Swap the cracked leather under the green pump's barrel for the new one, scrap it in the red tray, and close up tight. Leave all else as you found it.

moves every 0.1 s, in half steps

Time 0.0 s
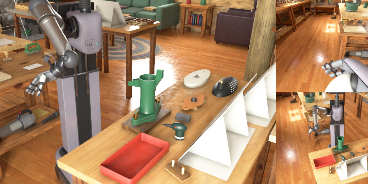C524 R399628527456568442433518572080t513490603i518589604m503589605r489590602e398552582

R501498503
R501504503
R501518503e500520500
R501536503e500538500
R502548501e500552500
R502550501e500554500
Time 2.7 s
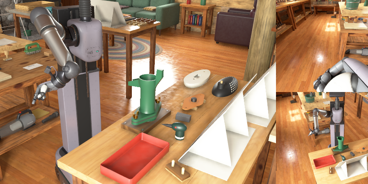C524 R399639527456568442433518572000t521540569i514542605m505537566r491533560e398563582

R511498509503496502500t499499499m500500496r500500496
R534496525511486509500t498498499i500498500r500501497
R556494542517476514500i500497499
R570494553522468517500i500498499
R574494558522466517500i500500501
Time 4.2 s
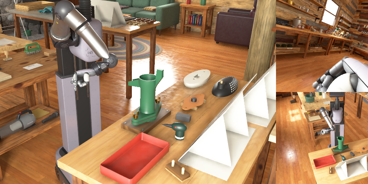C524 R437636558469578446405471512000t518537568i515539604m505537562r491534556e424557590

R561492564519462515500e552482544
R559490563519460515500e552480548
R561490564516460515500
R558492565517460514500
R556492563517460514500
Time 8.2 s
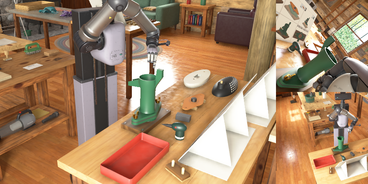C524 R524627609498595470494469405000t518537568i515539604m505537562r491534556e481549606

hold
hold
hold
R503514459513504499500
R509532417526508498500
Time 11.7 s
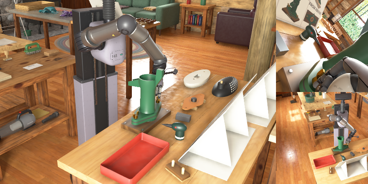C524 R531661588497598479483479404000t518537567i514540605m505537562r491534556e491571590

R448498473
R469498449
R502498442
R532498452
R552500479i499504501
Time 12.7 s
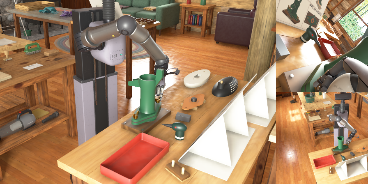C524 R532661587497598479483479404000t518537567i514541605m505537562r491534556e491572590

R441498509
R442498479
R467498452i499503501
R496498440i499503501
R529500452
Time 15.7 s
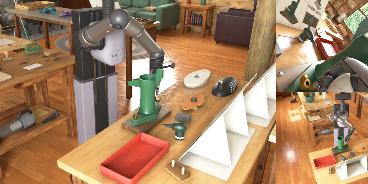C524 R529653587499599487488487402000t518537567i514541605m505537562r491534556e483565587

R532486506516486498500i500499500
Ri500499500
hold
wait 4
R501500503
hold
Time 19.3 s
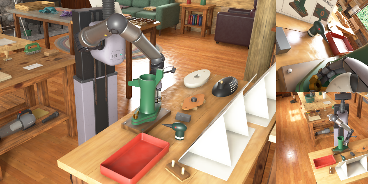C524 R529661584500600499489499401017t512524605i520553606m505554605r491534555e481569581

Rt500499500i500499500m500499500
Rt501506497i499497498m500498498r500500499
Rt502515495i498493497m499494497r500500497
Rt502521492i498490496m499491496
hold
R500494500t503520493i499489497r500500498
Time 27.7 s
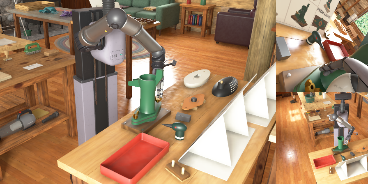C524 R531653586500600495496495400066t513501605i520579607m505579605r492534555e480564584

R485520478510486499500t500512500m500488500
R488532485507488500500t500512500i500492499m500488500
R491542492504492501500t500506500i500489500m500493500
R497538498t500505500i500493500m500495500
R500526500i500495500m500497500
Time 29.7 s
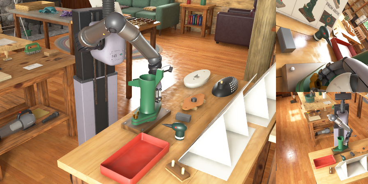C524 R529661584500600500503500400011t513527603i519552604m505550603r492534551e479567580

Rr500500498
R501492498r500500498
R501484498r500501498
R501468498
R501456498t503520492i499490497m500493497r500501499
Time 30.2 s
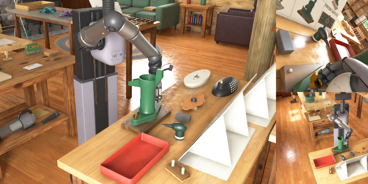C524 R529658584500600499503499400009t512529603i519553605m504549604r492535548e478566580

R501462498
R500476500t503518493i499487495r500501499
hold
hold
hold
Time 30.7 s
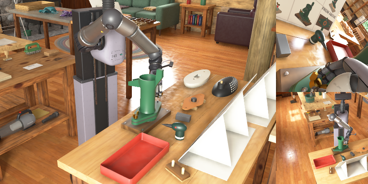C524 R529654583500600500503500400008t513530603i520553605m504548603r492536547e476563580

R516496515493488496500
R534496532484476492500
R544514553483470489500
R543536566489472488500
R528562566498482492500
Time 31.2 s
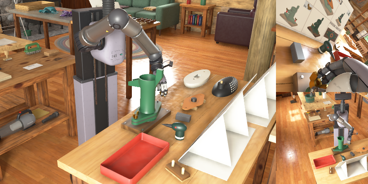C524 R537657592507599492519491402008t513529603i521553605m504548603r492536547e482564586

R513578561502492497500
R501582556500502500500
R496578553494506501500e553580521
R499566535494504501500e537582503
R497554515t502514495i498490497m500496498e517574482
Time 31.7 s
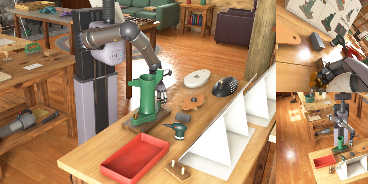C524 R537672602507599490518489402008t513529603i521553605m504548603r492536547e494578590

R498534499t500505498i499497499m500498499e503546481
Rt500499500i500501500m500501500
R500506500t500498500i500502500m500502500
Rt500497500i500503500m500504500
Rt500496500i500504500m500505500
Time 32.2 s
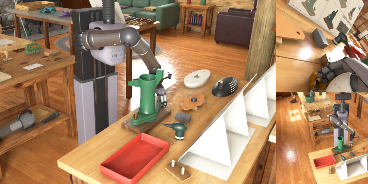C524 R537677602507599490518489402014t513526603i521556605m504551603r492536547e494584588

Rt500489501i500510500m500512501r500499504
Rt500489501i500507500m500511501
Rt500489501m501509501r500499504
R499500502t500490501m501504501r500499504
R499500502t500491500r500499504
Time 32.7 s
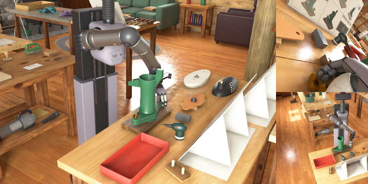C524 R537677601507599490518489402034t513516604i521564605m505563605r492534553e494584588

R498482503
R498454506502502501500t499494500r500500502
R503424492497494498500t500500501
R507406471493480493500t500503500
R509400453489470488500t500504500
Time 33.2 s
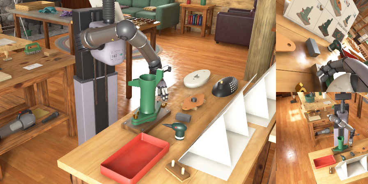C524 R538664599510599489524487404039t513512605i521564605m505564605r492534555e490577586

R509398446487464487500
R505400446485462486500
R502402449485460486500t500501500
R499402451487462487500
R496402452486462488500e396448470
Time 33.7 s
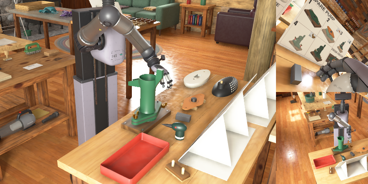C524 R539645588523596484546475415037t513514604i521564605m505564605r492534555e473560580

R490400453486462488500
R487400453486462488500
R482400455486462488500
R476400453484462487500
R468400450484462487500
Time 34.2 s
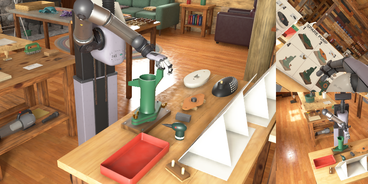C524 R537624578536592482565462434037t513514604i521564605m505564605r492534555e447552575

R461404443485464486500
R453412433485466486500
R448426423487466484500
R447450410487468487500e377556491
R448480397488468490500
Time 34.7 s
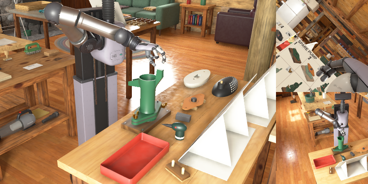C524 R526605560550585485575448459037t513514604i521564605m505564605r492534555e417557574

R454518398489470498500
R458552410490474508500
R461578431492476516500
R460594452496476521500
R459604468499476523500
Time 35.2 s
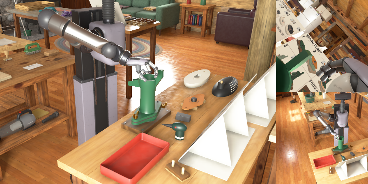C524 R516619544547588490585452478037t513514604i521564605m505564605r492534555e410564572

R458608480500478526500
R458608491501478527500
R456606502503476528500
R456604509503476528500
R456604512502476530500
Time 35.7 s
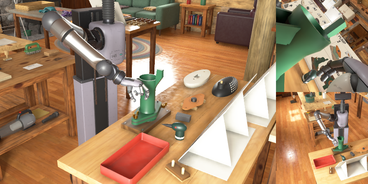C524 R506642543529596498595471493037t513514604i521564605m505564605r492534555e415565569

R466582511503482524500
R480548508502488516500
R492518504
hold
hold
hold
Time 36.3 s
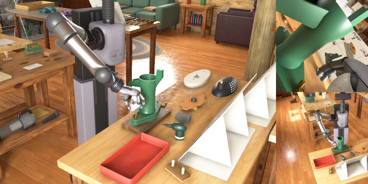C524 R502651544521598500598479500037t513514604i521564605m505564605r492534555e419566567

R501498503
hold
Rt505503501i500505500m500501500
Rt526516498i501521499m500510502r500499507
Rt542534487i501539491m500536499r498509531
Rt540550472i501543482m499554489r495546545
Rt516556462i500532482m498551480r494583523
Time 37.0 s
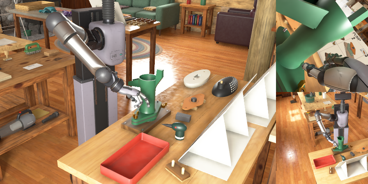C524 R502651544521598500598479500042t560552588i522605594m505607602r488555597e419566567

Rt492545467i500517487m498526485r495576499
Rt488523484i500508493m499510492r499544483
Rt491507496i499501499m500503497r500513490
Rt497494506i494480515m499481511r500497502
Rt493482510i492451523m499441513r502458515
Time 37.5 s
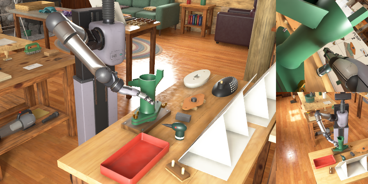C524 R502651544521598500598479500016t549582568i518607594m503614597r485614589e419566567

Rt485470509i495431517m501417486r505424497
Rt475463500i498444505m502435462r506427465
Rt476469494i500469498m502468463r504458456
Rt483479495i500491498
Rt493492497i500497499m500498494
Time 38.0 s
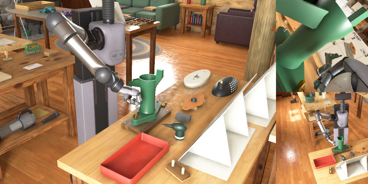C524 R502651544521598500598479500000t521541570i514545606m505537567r492534559e419566567

Ri500499500m500500496r500500497
R491512503t498498498i500496499
R473532509500502500500t498498499
R467548510
R477554506i500499500
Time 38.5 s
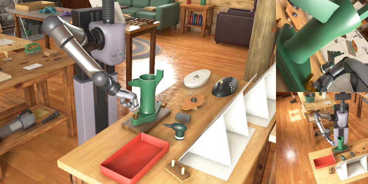C524 R498657545521598500598479499000t518537568i514540605m505537563r492534556e416569566

R492544497
R503526481e510520488
R511510472e521508490
R523500469e531502489
R530498479e533502490
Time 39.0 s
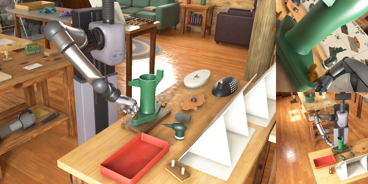C524 R500661541521598500598479499000t518537568i515538604m505537563r492534556e418574563

R538498489e533502490
R534498499e524504492
Re515502495
hold
hold
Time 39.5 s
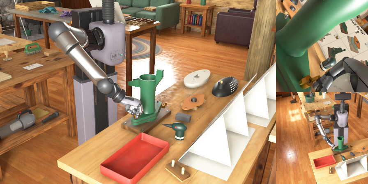C524 R504661540521598500598479499000t518537568i515538604m505537563r492534556e423574562

Ri499503501
hold
R506500506i499504501
R518500519i499504501
R525498535i499504501
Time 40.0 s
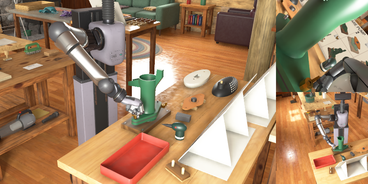C524 R506661541521598500598479499000t518537568i515539604m505537563r492534556e423575562

R515498550
R490498556i499505502
R463498542i499505502
R446498520i500503501
R447498489i500501500
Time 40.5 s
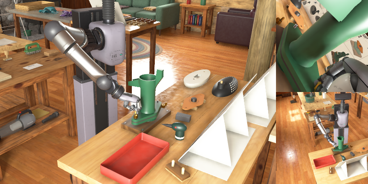C524 R501661549521598500598479499000t518537568i514546606m505537563r492534556e417574563

R461498465i500499500
R486498448i500496499
R512498441
R540500457i500497499
R557500482i500499500
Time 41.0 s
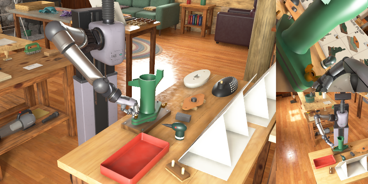C524 R501661539521598500598479499000t518537568i515539604m505537563r492534556e419574563

R556498517
R542498542
R513498556
R486498558i499502501
R459498540i499502501
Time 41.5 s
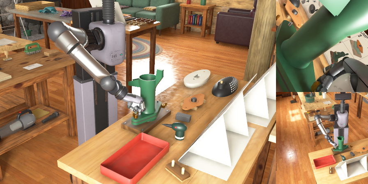C524 R506661547521598500598479499000t518537568i514542605m505537563r492534556e421574562

R446498517i500501500
R449498486
R463498461i500498499e488492507
R489498447e517494497
R516498446e535498490
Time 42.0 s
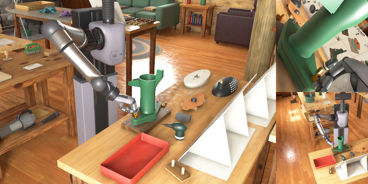C524 R498660543521598500598479499000t518537568i515538604m505537563r492534556e416574564

R543498464i500501500e548502486
R557498490e548504486
R553498521i499504501e533502490
R538498544i499506502e512502496
R510500557e486502503
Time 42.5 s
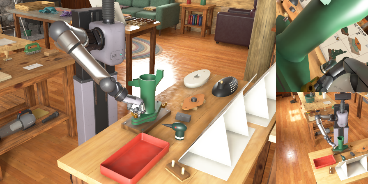C524 R507661543521598500598479499000t517537568i515539604m505537563r492534556e424574562

R484498557i499503501e466500509
R459498537i499503500e452498514
R446498513i500501500e451496516
R449498483e465494513
R464498460i500499499e488494507
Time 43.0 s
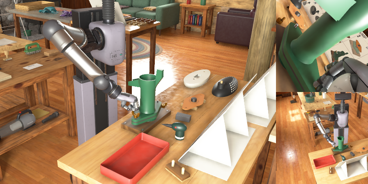C524 R499660547521598500598479499000t518537568i514542605m505537563r492534556e416573564

R492498447i500499499e515498495
R522498448e537500488
R546498466i500501500e549504484
R559498494i500502500e548504486
R551498524e532502492
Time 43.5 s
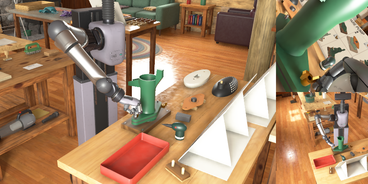C524 R504660540521598500598479499000t517536568i515537603m505537563r492534556e422573562

R536498547i499504501
R505500558i499505501
R478498555i499505501
R455498535i499505501
R446498510i499506501
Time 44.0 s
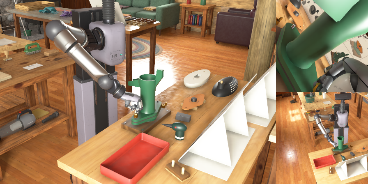C524 R503660549521598500598479499000t517537568i514541605m505537563r492534556e419573563

R451498480i499506501
R468498458i499504500
R497498446i499502500
R525498447i499502500
R549498470i499504500
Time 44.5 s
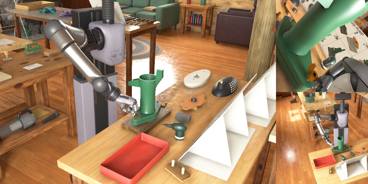C524 R500660540521598500598479499000t518537568i514542605m505537563r492534556e418573564

R559500498i499503501
R550498530i500499500
R529498548
R498498551i500498499
R476492544498500499500
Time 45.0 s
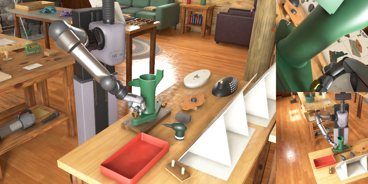C524 R507660545521598500598479499000t518537568i514541605m505537563r492534556e423574562

R476476530i500499500
R486460515i500499500
R496460499500494507500
R499470487499488516500i500499500
R497478479499484523500e577434524
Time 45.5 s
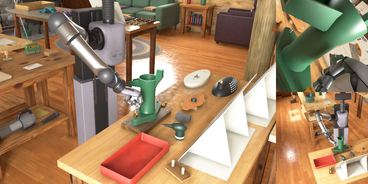C524 R503654547516599500599484503000t518537568i514540604m505537563r492534556e422566566

R498482477499484523500e578442523
R498486484499488516500e556462517
hold
R500496500
hold
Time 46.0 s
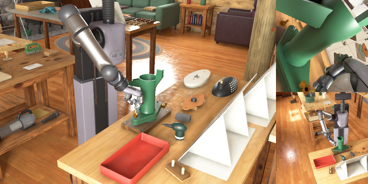C524 R503652545507600501599493510000t518537568i515540604m505537563r492534556e432559569

hold
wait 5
Ri500501500
Rt500500508i499509503m500500504
Rt498492525i500525504m500504520
Rt496471536i502540502m499523537
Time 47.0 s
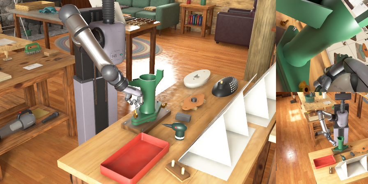C524 R503652545507600501599493510000t517537572i514543605m505537565r492534556e433558569

Rt496456527i504538499m498543537
Rt497461512i505530496m498545523
Rt499476500i504518496m502534506
Rt499489499m503517500
hold
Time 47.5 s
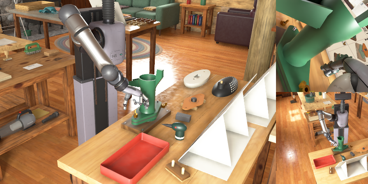C524 R503652545507600501599493510080t513493603i519585606m503585606r492534556e433558569

Rt500498500
Rt500507501i500497500m500497499
R503502502499498504500t500509502i500495501m500489500
R503510502500496507500t500513501i500493500m500488500
R503516502499496509500i501493499m500487500
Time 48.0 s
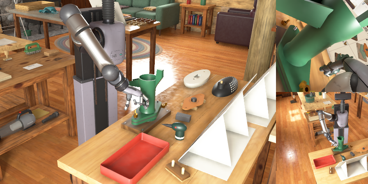C524 R503652545506600500599494511074t512495604i519581607m505583605r492534556e434558569

R502520501499496509500m500488500
R502528501497496508500t500503499i500493499m500488500
R501540503t500503498i500489500m500495500
R501536503t500508499i500489500m500495500
R501526503t500510500i500495500m500497500
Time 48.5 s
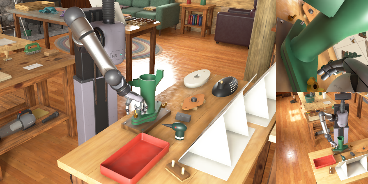C524 R503659545500600500599500513048t513507604i520567606m505567605r492534556e438561567

R500512500t500501500m500498500
Rt501507499i500495499m500494499r500500498
Rt500499500i500499500m500499500r500500499
Rt500508499i500496499m500496499r500500499
Rt500502500i500498500m500498500r500500501
